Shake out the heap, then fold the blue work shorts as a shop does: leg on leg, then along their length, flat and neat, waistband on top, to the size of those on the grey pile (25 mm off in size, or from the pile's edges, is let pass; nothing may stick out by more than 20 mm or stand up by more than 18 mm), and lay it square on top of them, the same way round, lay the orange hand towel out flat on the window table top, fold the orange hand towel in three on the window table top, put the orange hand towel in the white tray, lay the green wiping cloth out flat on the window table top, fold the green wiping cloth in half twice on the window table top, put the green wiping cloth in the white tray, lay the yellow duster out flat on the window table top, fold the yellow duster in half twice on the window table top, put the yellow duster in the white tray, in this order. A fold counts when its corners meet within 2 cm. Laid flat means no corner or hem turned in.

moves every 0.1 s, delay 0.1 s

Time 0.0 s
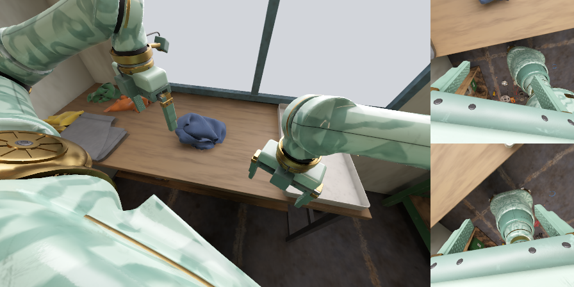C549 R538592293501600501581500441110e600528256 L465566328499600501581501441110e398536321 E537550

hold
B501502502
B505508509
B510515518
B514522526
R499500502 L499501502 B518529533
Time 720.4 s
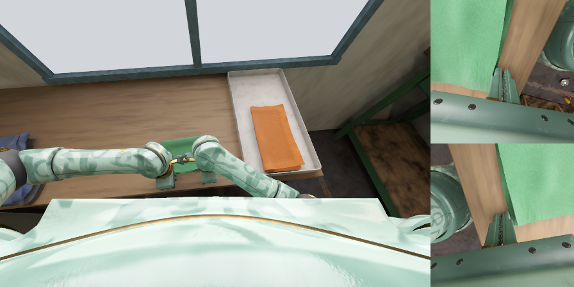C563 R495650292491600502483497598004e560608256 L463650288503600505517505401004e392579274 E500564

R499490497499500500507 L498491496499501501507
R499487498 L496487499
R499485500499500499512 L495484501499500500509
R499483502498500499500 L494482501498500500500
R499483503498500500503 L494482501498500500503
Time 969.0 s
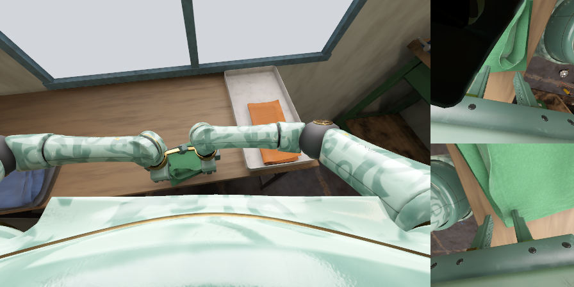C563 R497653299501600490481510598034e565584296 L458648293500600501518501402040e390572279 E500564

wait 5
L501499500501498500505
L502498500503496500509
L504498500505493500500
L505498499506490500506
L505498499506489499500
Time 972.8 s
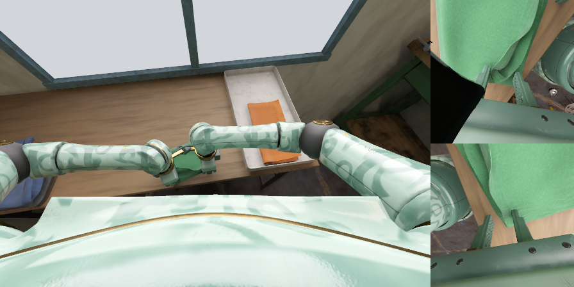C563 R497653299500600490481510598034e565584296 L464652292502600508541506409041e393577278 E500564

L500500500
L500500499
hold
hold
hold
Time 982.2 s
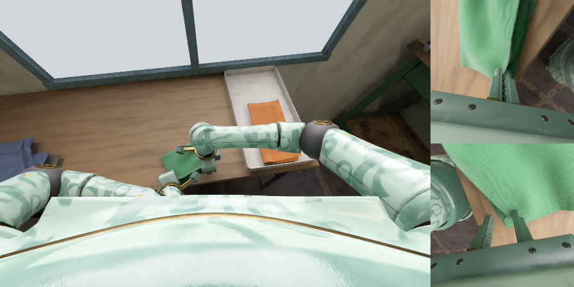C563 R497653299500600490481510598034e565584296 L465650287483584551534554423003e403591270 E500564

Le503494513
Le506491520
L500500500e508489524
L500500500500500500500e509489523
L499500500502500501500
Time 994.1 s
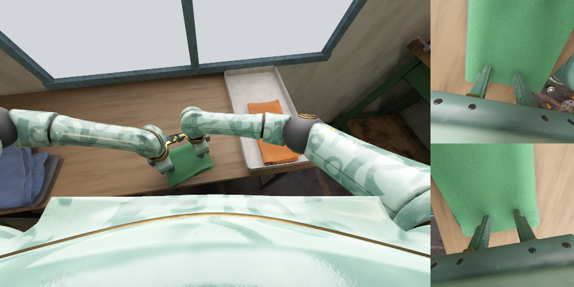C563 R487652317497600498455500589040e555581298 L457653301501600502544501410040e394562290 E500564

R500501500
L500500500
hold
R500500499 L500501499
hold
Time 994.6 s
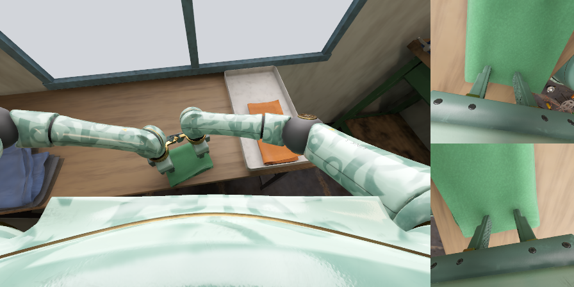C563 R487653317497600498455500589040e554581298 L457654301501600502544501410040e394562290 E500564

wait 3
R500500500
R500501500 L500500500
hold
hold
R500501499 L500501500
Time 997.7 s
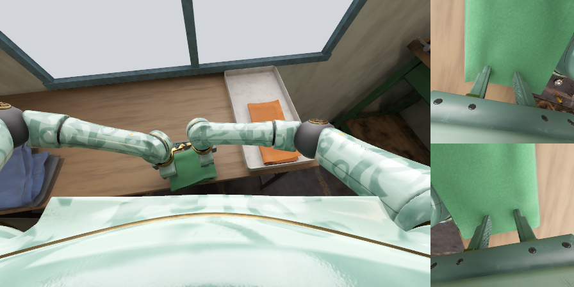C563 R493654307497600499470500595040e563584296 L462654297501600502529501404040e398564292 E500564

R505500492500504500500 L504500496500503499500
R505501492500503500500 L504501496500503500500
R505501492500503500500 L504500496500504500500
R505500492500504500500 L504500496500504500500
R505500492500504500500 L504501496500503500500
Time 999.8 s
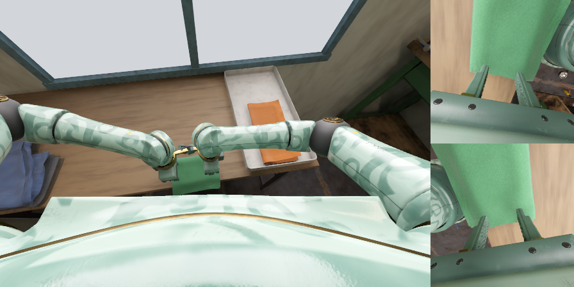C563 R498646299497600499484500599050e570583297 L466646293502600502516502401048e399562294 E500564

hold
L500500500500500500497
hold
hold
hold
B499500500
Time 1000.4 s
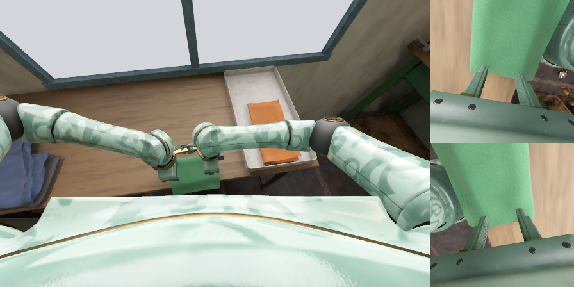C563 R498646299497600499484500599050e570582297 L466646293502600501516501401050e399561294 E500564

B491500500
B477500500
B463500500
B452500500
B446500500
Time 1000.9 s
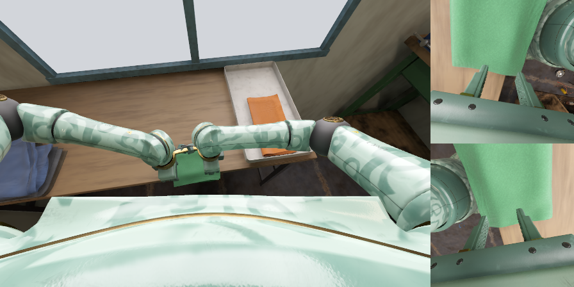C563 R498646299497600499484501599050e570582299 L466646293502600501516501401050e399561296 E500564

B447500500
B453500501
B464500501
B479500500
hold
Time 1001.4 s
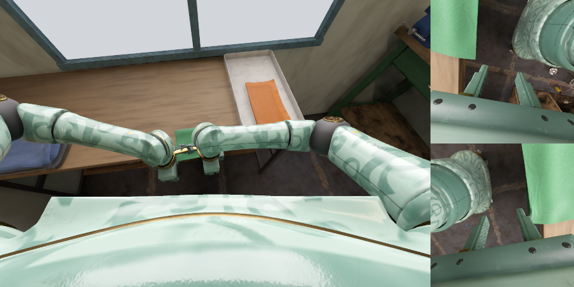C563 R498646300497600499484500599050e570582299 L466646293502600502516501401050e399561296 E500564

hold
hold
hold
hold
hold
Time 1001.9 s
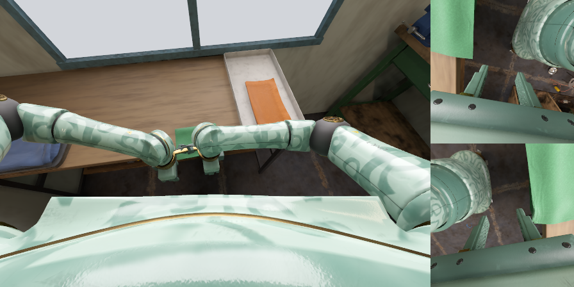C563 R498646299497600499484500599050e570582297 L466646293502600501516501401050e399561294 E500564

hold
R501501500503500500505 L501501501503500501505
R503502501507500501500 L502502501507500501506
R504503502511500502500 L504503503511500502500
R505503503514500502505 L505504504514500502504
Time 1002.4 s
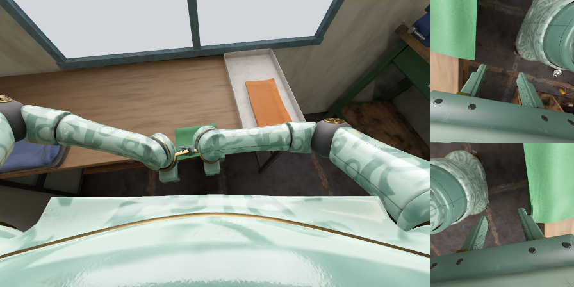C563 R499647300496600506484494598055e571583296 L466647293501600508516508402056e399562294 E500564

R506503503516500502500 L505505505516500502500
R505503503516500503504 L505505505516500502504
R505503504516500503500 L506505505516500503500
R506503505516500502504 L506504506517500503504
R505503505517500502500 L506504505517500503500
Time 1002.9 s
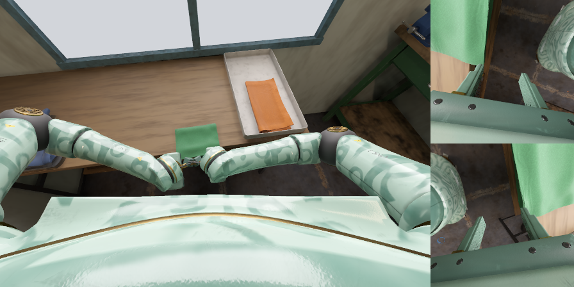C563 R502649302491594534485465592068e576586292 L469650296496593536514536408068e405570293 E500564

R505503504517500502500 L505503503516500502500
R504503503516500503500 L504503504516500502500
R503504504516500503500 L502503505516500503500e512517492
R501504505516500502500 L501504506516500503500
R499504506516500502505 L500504507516500502505
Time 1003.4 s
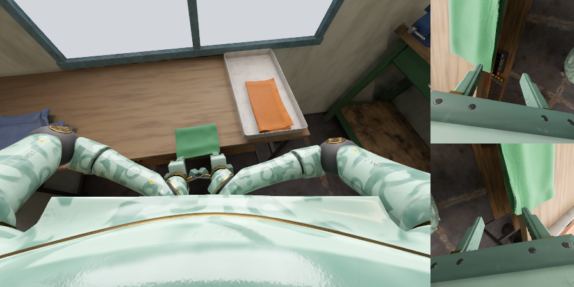C563 R504651305487579560487438578068e578591287 L471652299492578562512562423068e411581289 E500564

R498505507516500503500 L500505506517500502500
R499504507516500503497e493507494 L499504506517500503500
R500504506516500502500 L499504506516501503497
R500503505516500502500 L498503506515501502500
R500503504513500502500 L498502504512500502500
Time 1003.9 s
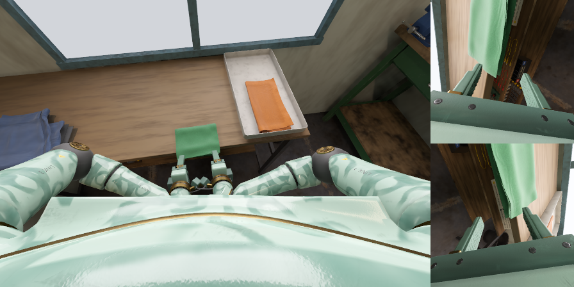C563 R503653308484557581490418556070e575594283 L470654303489556582508583445070e416589283 E500564

R500502502509500501500 L498502502509500501500e506506495
R500500501504500501500 L499501501505500501500
hold
R500500500500500500500
hold
hold
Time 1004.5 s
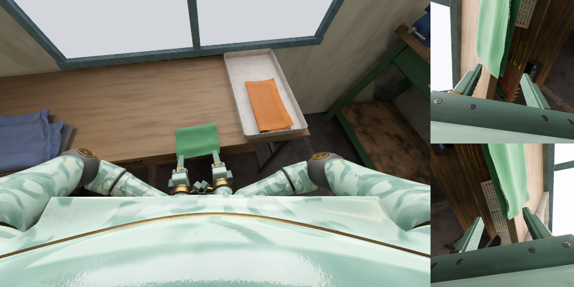C563 R503654309483547586492412547070e573597280 L470654304488546588507589455070e419593280 E500564

hold
R500500501 L500500501
R500500503 L500501504
R500501505 L500501506
R499501506 L500501506
R499501505 L500501505
R500501505 L499502505
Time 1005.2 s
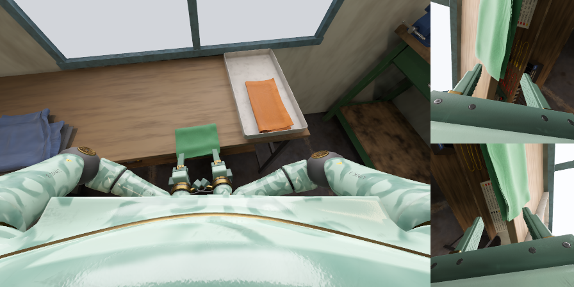C563 R503655311483547586492412547070e573596281 L470655307488546588507589455070e419592281 E500564

R500501505 L499502505
R499501505 L499502505
R499501505e497497505 L499501505
R499501506 L499501505
R499501506 L499501505
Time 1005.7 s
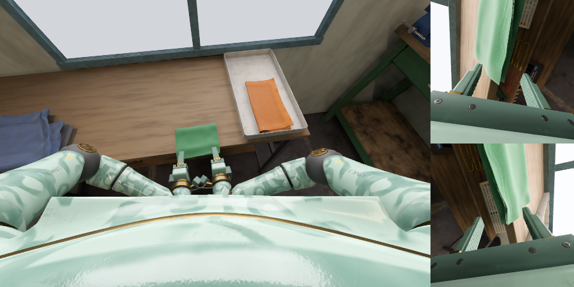C563 R503655314483547586492412547070e572595283 L469656309488546588507589455070e419591283 E500564

R499501506 L499501505
R499501505 L499500505
R499501506 L499500505
R499500506 L499500505
R499500506 L499500505
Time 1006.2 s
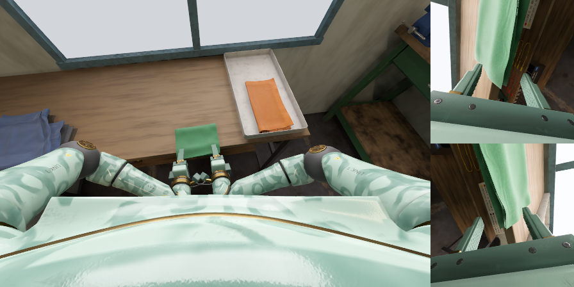C563 R502656317484547586492412547070e571594284 L469656312488546588507589455070e419590284 E500564

R499500505 L499500506
R499499505 L499500506e502496506
R499499505 L500500505
R499499506 L500499505
R499499506 L499499505
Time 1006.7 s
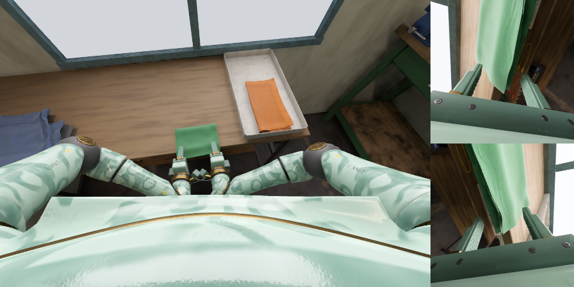C563 R502656320483548586492412547070e570593286 L468657315488546588507589455070e420588286 E500564

R499500505 L498499505
R499500504 L498500504
L499500503
R500499501
hold
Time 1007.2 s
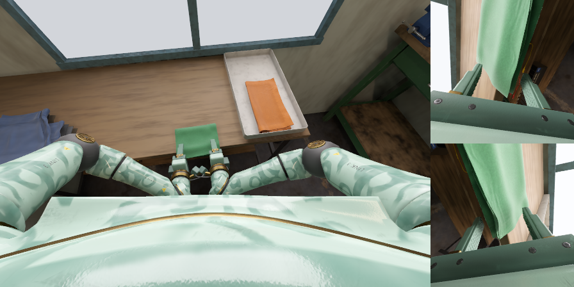C563 R501656323484548586492412547070e570593287 L468657318488546588507589454070e420587288 E500564

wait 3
R500500499
R500500498
hold
hold
R500499500500500500495 L500499499500500500495
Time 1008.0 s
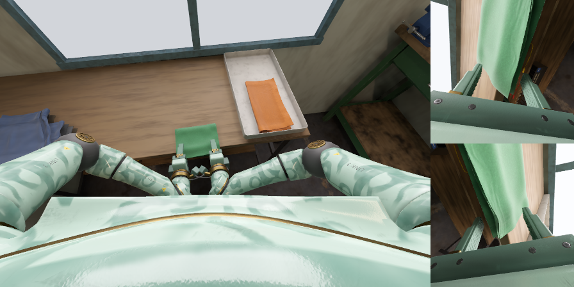C563 R501656322483548586492412547070e570593286 L468656318488546588507589454070e420587288 E500564

R500498499500500500485 L500498498500500500485
R500496498 L500496498
R500496497500500500490e500498502 L501495498500500500490
R500496498 L501495498
R500495498500500500490 L501495498500500500490
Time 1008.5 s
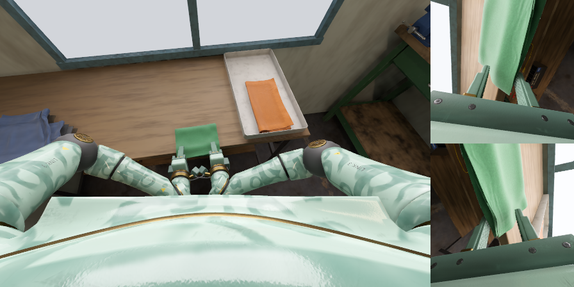C563 R501655322483548586492412547045e570592287 L468655317488546588507589454045e419587288 E500564

R501496498 L501496498
R501498498500500500491 L501497498500500500491
R500499498 L500499498
R500500498500500500490 L500500498500500500491
R501500498 L500500498
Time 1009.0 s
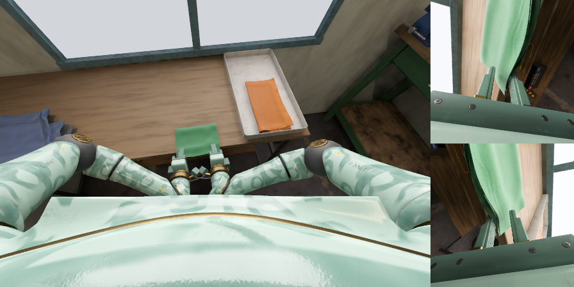C563 R501653321483548586492412547017e571592287 L468654316488546588507589454017e418587287 E500564

R501500498500500500493 L500499498500500500492
L500499498
R500500498501500500497 L500500498500500500497
R500501498 L500501498
R501501498500500500503 L500502498500500500503
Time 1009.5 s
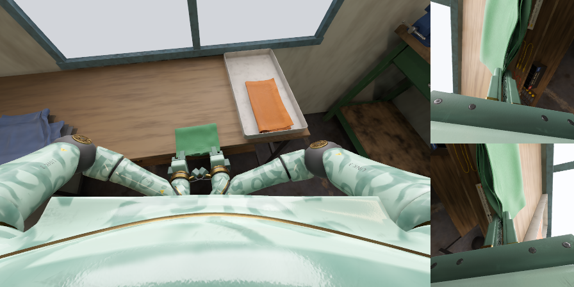C563 R502654320483547587492412546005e571593286 L468654315488546588507589454005e418587287 E500564

hold
R500500500500500500497
hold
R500500500500500500503
hold
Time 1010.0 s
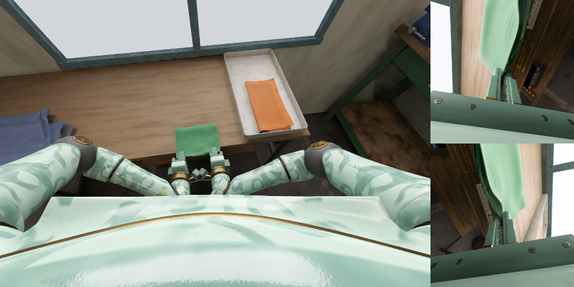C563 R502654320483547587492412546005e571593286 L468654315488546588507589454007e418587286 E500564

hold
R500499500500500500497
hold
R500500499500500500503
hold
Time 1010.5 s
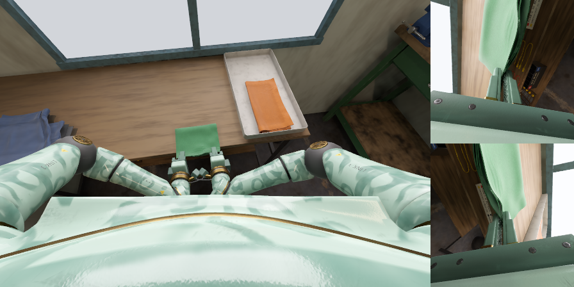C563 R502654320483547587492412546005e571593286 L468654315488546588507589454007e418587286 E500564

hold
R500499500500500500497
L500499500500500500497
hold
L500501499
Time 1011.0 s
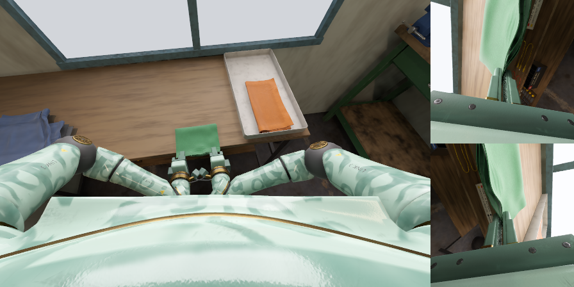C563 R502654320483547587492412546005e571593286 L468654315488546588507589455005e418587286 E500564

R500501500
hold
hold
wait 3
R500495501498500500500 L500495500498500499500
R499488502497500500500 L499489502497500499500e495491507
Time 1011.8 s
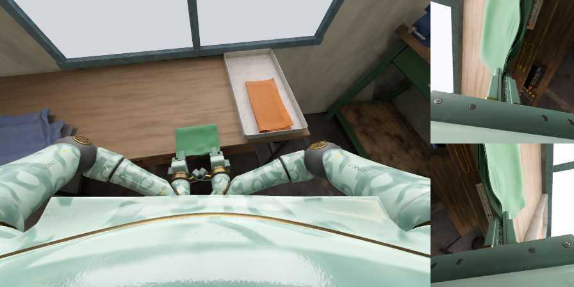C563 R502654320483547587492412546005e571593286 L468654315488546588507589455005e418587286 E500564

R499481504496500500500 L499482504497500499500
R500477507496500499500 L499478506496500499500
R500475509495500499500e507486513 L500476507495500500500
R499475509495500499500 L500475509495500500500
R499475510495500499500 L499476511495500499500e491481511
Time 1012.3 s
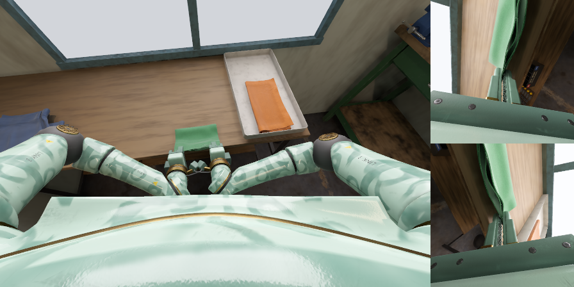C563 R501644322484554583491416553005e575588291 L468644317489552584508585448005e413581290 E500564

R498475510495500499500 L498476511495500499500
R498475510495500500500 L498475510495500499500
R498475510495500500500e502486511 L499475509495499499500e492480508
R497476511495500499500 L499477510495499499500
R496478513494500499500 L499478513495500499500
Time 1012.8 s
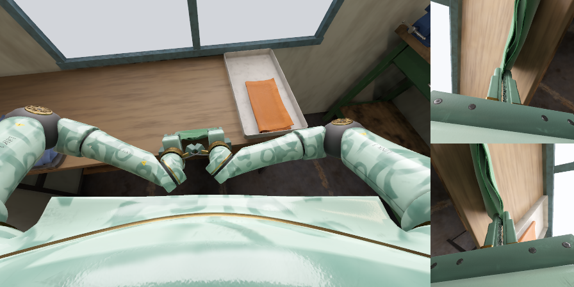C563 R501631328484562577490421561005e578581296 L467631323490560579510580440005e408570295 E500564

R497478515494500499500 L498478514494500499500
R498477516494500499500 L498477515493500499500
R498477514494500499500 L498478515493500499500e493473507
R497478513494500499500 L498479515494500499500
R496479513494500499500 L498479515494500499500
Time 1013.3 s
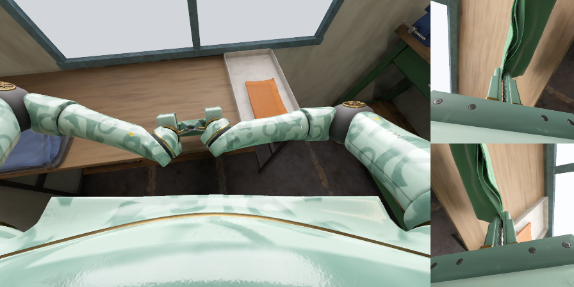C563 R499619335485570570489429569005e577574302 L466620330491569572511572432005e403557299 E500564

R496481513494500499500e496482511 L497479514494500499500
R498484511495500499500 L498482511495500500500
R499488509496500499500 L499487508496500500500
R500494505 L500493504
hold
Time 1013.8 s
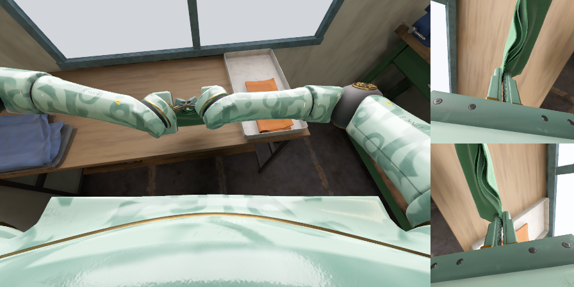C563 R497610342487577563487436576005e576566307 L465610337492576564512565425005e401547300 E500564

hold
R500499499
hold
hold
hold
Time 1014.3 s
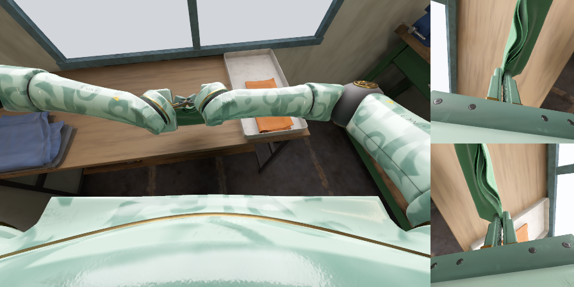C563 R497609342487577562487436576005e575565307 L465610337492576564512565425005e400547300 E500564

hold
hold
hold
hold
hold
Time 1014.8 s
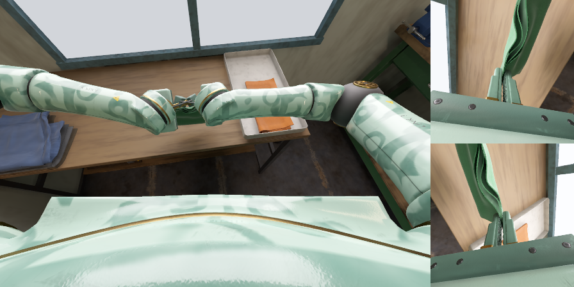C563 R497609342487577562487436576005e575565307 L465610337492576564512565425005e400547300 E500564

hold
hold
hold
hold
hold
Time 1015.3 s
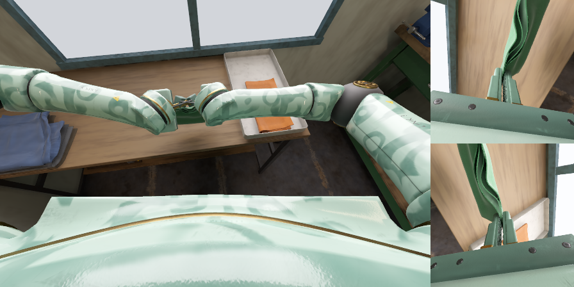C563 R497609342487577562487436576005e575565307 L465610337492576564512565425005e400547300 E500564

hold
hold
B503499500
B506497499
B509496499
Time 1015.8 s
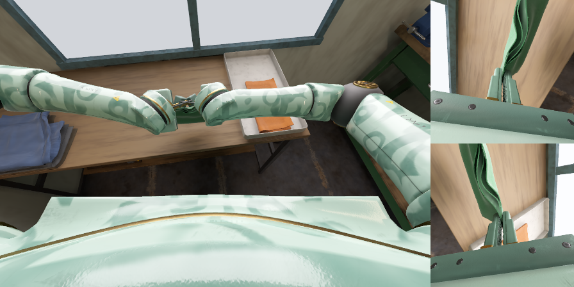C563 R497609342487577563487436576005e576565307 L465610337492576564512565425005e401547301 E500564

B512496499
B515495498
B517493498
B519492498
B521492497
